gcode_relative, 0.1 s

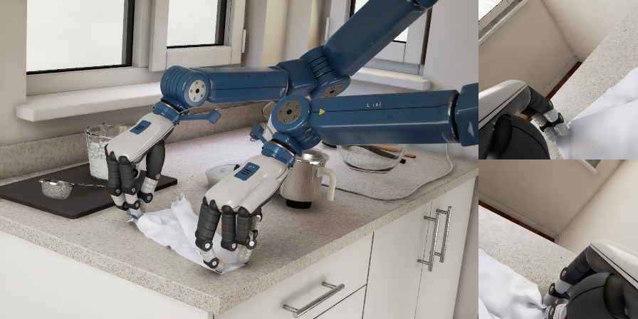R 534 -704 34, 0 0 -100, 97 -26 0, 0, tips 22 57 178, 34 73 179, 10 72 179, -15 61 80, -31 60 72. L 592 -419 22, -3 1 -100, -95 31 3, 37, tips 21 -37 177, 33 -95 178, 9 -96 178, -14 -57 94, -31 -55 85. Camera 1674 309 532, -81 -54 -24, -57 82 8

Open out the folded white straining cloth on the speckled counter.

T2 G91 G1 X0.0 Y0.0 Z0.0 A0.0 B0.0 C0.0 S30.8
T2 M100 (thumb) 0.0 -3.0 0.0
T2 M100 (index) -1.0 6.0 -0.7
T2 M100 (middle) 0.0 3.3 -0.1
